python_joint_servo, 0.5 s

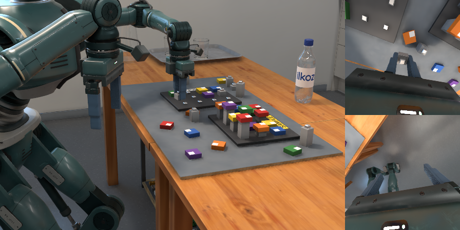R joints 82 71 -55 119 -78 115 -130, 355 -324 974, 0 0 -100, 0 -100 0, 110. L joints 87 66 -91 119 -93 87 94, 390 273 825, 0 0 -100, 65 -76 0, 25. Torso joints 280. Base. Camera 678 -1183 1308, -20 92 -35, 98 21 0
right.servo_j([1.429, 1.244, -0.956, 2.079, -1.364, 2.009, -2.274])
right.gripper.move(0.110)
left.servo_j([1.514, 1.146, -1.581, 2.082, -1.623, 1.524, 1.643])
left.gripper.move(0.025)
torso.move(0.280)
base.move(0.000, 0.000, 0.000)

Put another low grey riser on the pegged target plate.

right.servo_j([1.429, 1.244, -0.957, 2.079, -1.365, 2.010, -2.275])
left.servo_j([1.447, 1.454, -1.574, 2.017, -1.639, 1.469, 1.140])
left.gripper.move(0.017)
